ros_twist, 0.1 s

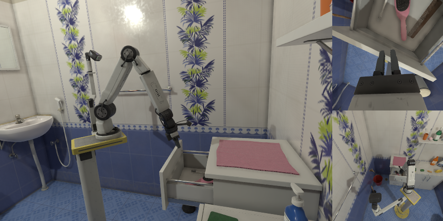R 435 -173 218, 31 -1 -95, -21 -98 -5, 13. Camera -26 -993 625, 43 88 -22, 89 -46 -7

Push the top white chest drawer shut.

twist: {linear: {x: -0.066, y: 0.154, z: -0.017}, angular: {x: 0.09, y: 0.05, z: -0.05}}
gripper: {position: 0.013}
